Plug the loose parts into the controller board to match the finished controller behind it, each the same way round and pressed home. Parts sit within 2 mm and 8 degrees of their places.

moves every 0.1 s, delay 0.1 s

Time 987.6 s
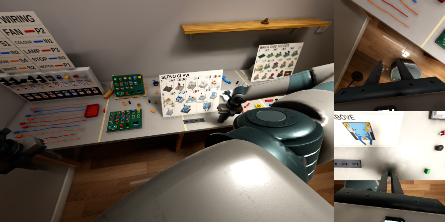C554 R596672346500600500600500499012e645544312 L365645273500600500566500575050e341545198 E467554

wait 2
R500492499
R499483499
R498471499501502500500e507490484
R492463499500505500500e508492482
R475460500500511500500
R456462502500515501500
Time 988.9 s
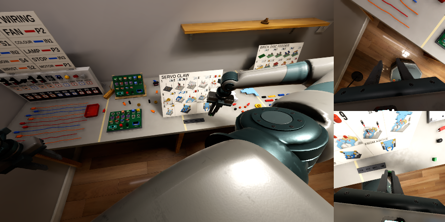C554 R567649349500600500596500472012e638551323 L365645273500600500566500575050e341545198 E467554

R419488505500515501500
R419490505500515500500e438530563
R419492505500515500500
R419493505500514500500
R419496505500514500500
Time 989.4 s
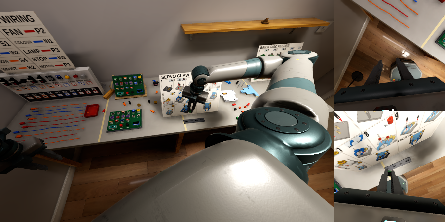C554 R532645351500600500587500451012e612564349 L366645273499600500566500575050e342545198 E467554

R419497505500514501500
R419498506501515501500
R419498505501515501500
R419499505501515501500
R419499505500515500500e416511518
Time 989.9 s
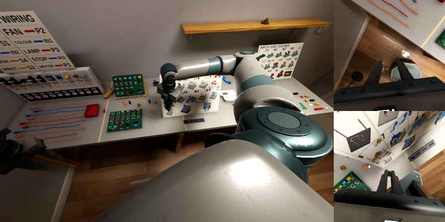C554 R497644354500600500574500433012e577573364 L366645273500600500566500575050e342545198 E467554

R419501505500515501500e416509512
R419502505501514501500
R419503506501514501500
R420504506501514501500
R420505506501515501500
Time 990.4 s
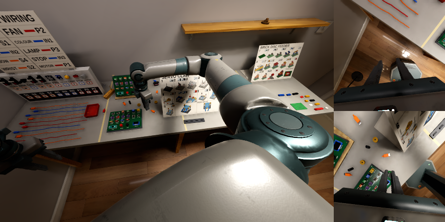C554 R462645356501600499558499419012e542576367 L366645273500600500566500575050e342545197 E467554

R420508506501515501500
R420510507501515501500
R421512507501515501500
R423514507502516501500e421502468
R428518506502517502500e424502464
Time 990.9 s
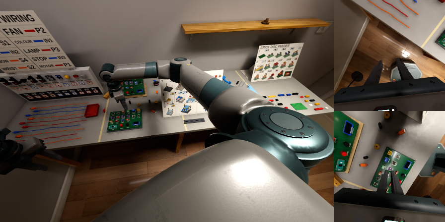C554 R427650359501600498538498408012e508579357 L366645273500600500566500575050e342545197 E467554

R435521506502517502500
R452522505502515502500
R471520504502512501500
R488514503502508501500
hold
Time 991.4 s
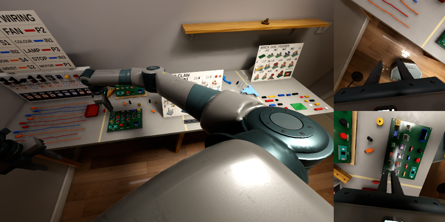C554 R404658361501600500517499401012e487580344 L366645273500600500566500575050e343545198 E467554

hold
hold
hold
hold
hold
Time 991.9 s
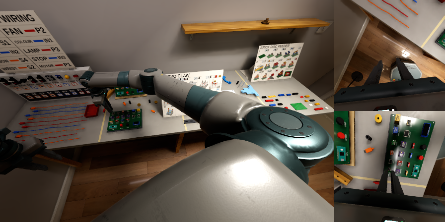C554 R403659361500600500514500401012e486581344 L366645273500600500566500575050e343545198 E467554

hold
R503498500
hold
hold
hold
hold
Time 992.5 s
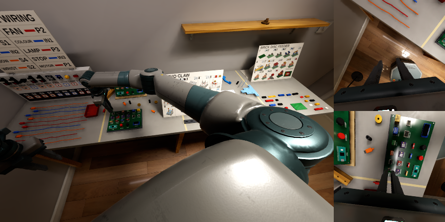C554 R403659361500600500515500401012e487581344 L366645273500600500566500575050e343545198 E467554

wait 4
R502505499
R502511500
R502516499
R501516500
R501513500
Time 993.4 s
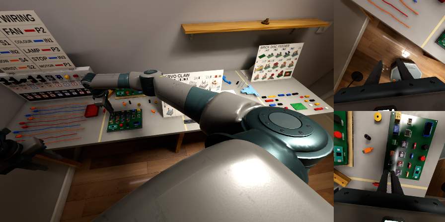C554 R403664361500600500515500401012e486583343 L366645273500600500566500575050e343545198 E467554

R501510500
R502507500
R502507499
R502507499
R502509499
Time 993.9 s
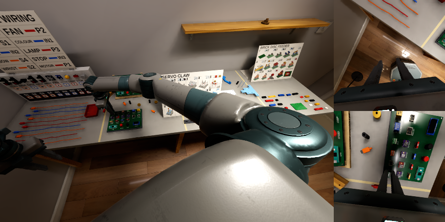C554 R403667362500600501515501401012e485585342 L366645273500600500566500575050e342545198 E467554

R502510500
R502510499
R502511499
hold
hold
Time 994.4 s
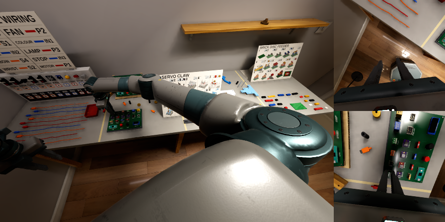C554 R403668362500600501515501401012e484585341 L366645274500600500566500575050e342545199 E467554

R502504499
R502498499
R502497499
hold
hold
hold
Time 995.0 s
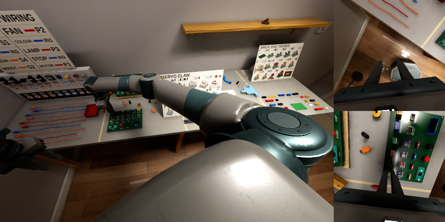C554 R403668361500600500515500401012e486585341 L366645273500600500566500575050e343545197 E467554

hold
hold
R502497499500500500510
R502498499500500500507
hold
hold
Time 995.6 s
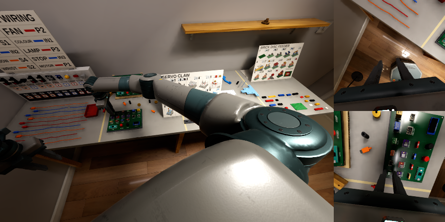C554 R403667361500600500515500401019e486585341 L366645273500600500566500575050e343545198 E467554

hold
hold
hold
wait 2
R502492500
R503483500500499500500
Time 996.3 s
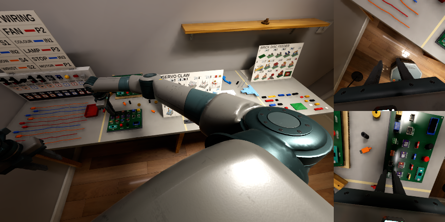C554 R403667361500600500515500401019e486585341 L366645273500600500566500575050e343545198 E467554

R511473499500495500500e511486514
R523467499500491500500
R542467499500487500500
R559471498499485500503
R573476497499485500500
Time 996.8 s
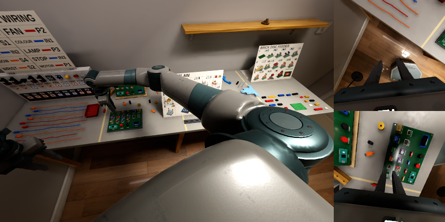C554 R415656361500600501528501404022e500580353 L366645273500600500566500575050e343545198 E467554

R580480497499485500500
R584484496499486499500e578494529
R585487496499486499500
R586490496499487499500
R586491496499487499503
